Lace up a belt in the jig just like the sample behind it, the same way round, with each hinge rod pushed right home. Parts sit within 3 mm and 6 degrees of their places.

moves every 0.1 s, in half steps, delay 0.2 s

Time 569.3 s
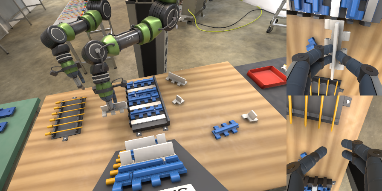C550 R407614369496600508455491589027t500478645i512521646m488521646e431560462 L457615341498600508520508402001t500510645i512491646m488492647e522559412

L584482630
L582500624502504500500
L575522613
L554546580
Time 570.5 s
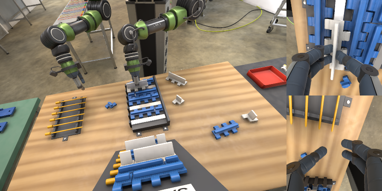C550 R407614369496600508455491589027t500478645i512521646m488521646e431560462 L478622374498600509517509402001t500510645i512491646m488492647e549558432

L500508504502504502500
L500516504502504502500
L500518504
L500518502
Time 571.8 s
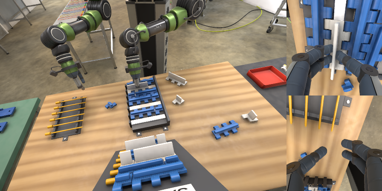C550 R407614369496600508455491589027t500478645i512521646m488521646e431560462 L478625375498599510515510402001t500510645i512491646m488492647e549558432

L500498502t500502500i500498500m500498500
L500496502t500503500i500497500m500497500
L500490502t500504500i500496500m500496500
L502474502500498500500t500510500i500490500m500489500
L504458500500492500500
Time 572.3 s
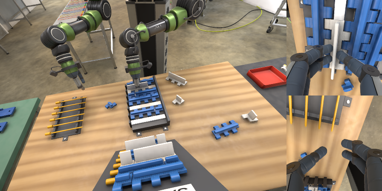C550 R407614369496600508455491589027t500478645i512521646m488521646e431560461 L478625374498599510515510402008t500514646i512488647m488489647e549558432

L516458495500480500500t500506500i500493500
L527466490500466500500
L539480487500456500500
L545490485500450500500
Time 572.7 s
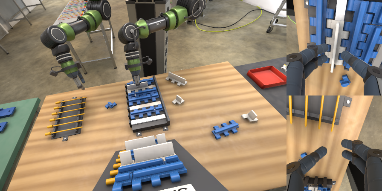C550 R407614369496600508455491589027t500478645i512521646m488521646e431560462 L480619374497599510523510403025t500522646i512480647m488479647e550558433

L549496484500450500500
L551500484500448500500
L551502484500450500500
L549504484500448500500
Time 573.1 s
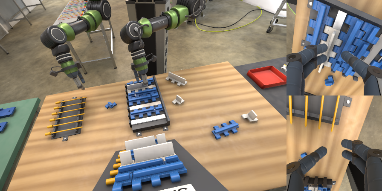C550 R407614369496600508455491589027t500478645i512521646m488521646e431560461 L487618371494599509549511413026t500522646i512479647m488479647e550558435

L549504484500450500500
L549506484498450500500
L549506484498450498500
L549506484500448498500
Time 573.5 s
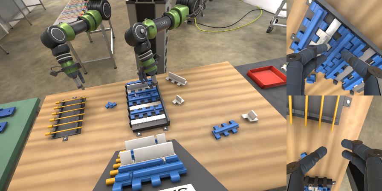C550 R407614369496600508455491589027t500478645i512521646m488521646e431560461 L495619368491599507571511430026t500522646i512479647m488479647e549558437

L547504484500448498500
L547504484500448500500
L549504484500450500500
L549504484500450500500
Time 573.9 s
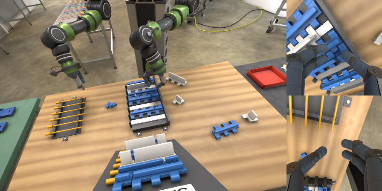C550 R407614369496600508455491589027t500478645i512521646m488521646e431560461 L502620365490599504588511453026t500522646i512479647m488479647e547558438

L549504484500450500500
L549506484500450498500
L549506484500450498500
L549506484500448498500
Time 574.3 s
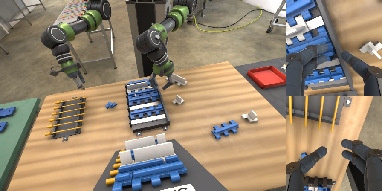C550 R407614369496600508455491589027t500478645i512521646m488521646e431560462 L510621362489599501597511479026t500522646i512479647m488479647e544558439

L547504484498448500500
L547504484498448500500
L549504484500450500500
L549506484500450500500
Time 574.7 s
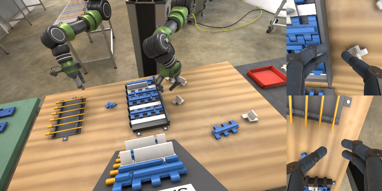C550 R407614369496600508455491589027t500478645i512521646m488521646e431560461 L517622359489599497599511508026t500522646i512479647m488479647e541558438

L549508484500450498500
L547510484500448498500
L545512485500450498500
L543514487498452500500
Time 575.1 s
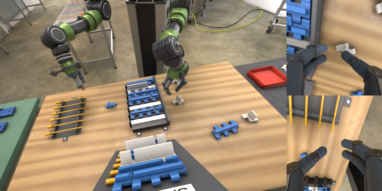C550 R407614369496600508455491589027t500478645i512521646m488521646e431560462 L525623356490599494593511535026t500522646i512479647m488479647e538559436

L533520489500460500500
L523522492500468500500
L512518497
L506510500500490498500
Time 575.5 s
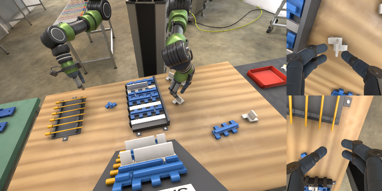C550 R407614369496600508455491589027t500478645i512521646m488521646e431560462 L531626354492599492582511556026t500522646i512479647m488479647e536559433

L502502502
hold
hold
hold
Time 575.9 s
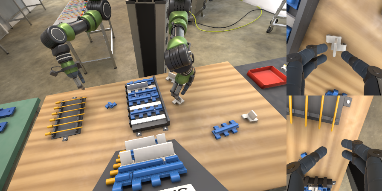C550 R407614369496600508455491589027t500478645i512521646m488521646e431560462 L532627354493599492580511559026t500522646i512479647m488479647e536559433

hold
L498512502504498502500t500495500i500505500m500506500
L498526502506496502500
L498532502t500495500i500505500m500506500
L498528502t500495500i500505500m500506500
L500518502t500495500i500505500m500506500
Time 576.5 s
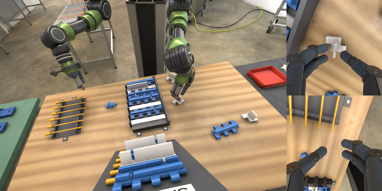C550 R407614369496600508455491589027t500478645i512521646m488521646e431560462 L531629354493599493579510560019t500519646i512482647m488483647e536560432

L500508502t500495500i500505500m500506500
Lt500495500i500506500m500506500
L500498504500502500500t500495500i500506500m500506500
L500488504500508500500t500497500i500506500m500506499
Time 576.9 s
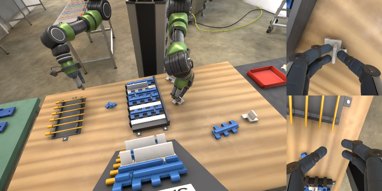C550 R407614369496600508455491589027t500478645i512521646m488521646e431560462 L531633354492600494579509561006t500512646i512488647m488490647e536560430

L498476504500516500500t500496498i500503498m500504498
L494468506500528500500t500491495i500506496m500507496
L489464509500538500500t500486493i500508495m500509495
L483466513500546500500i500509496m500510495
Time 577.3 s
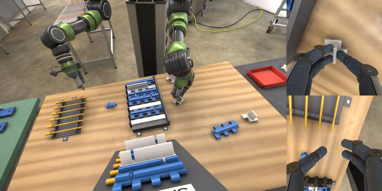C550 R407614369496600508455491589027t500478645i512521646m488521646e431560462 L531631354492600495582509557002t500511646i512491647m488492647e536560432

L477468516500550500500
L473472520500552500500
L471476520500552500500
L472478522500552500500
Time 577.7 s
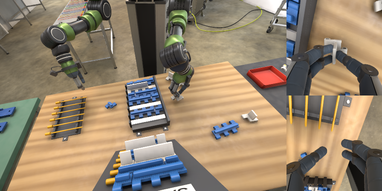C550 R407614369496600508455491589027t500478645i512521646m488521646e431560462 L528625356491600497593509535001t500510645i512491646m488492647e538559436

L472480522500552500500
L470480524500552500500
L470480524500552500500
L468482525498552500500
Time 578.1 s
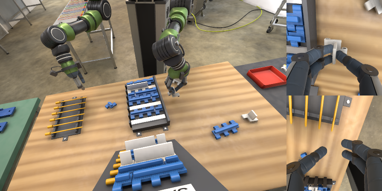C550 R407614369496600508455491589027t500478645i512521646m488521646e431560462 L524622359491600499599509511001t500510645i512491646m488492647e540558439

L468482525498552500500
L468484525500552500500
L468482523500552500500
L470484524500552500500
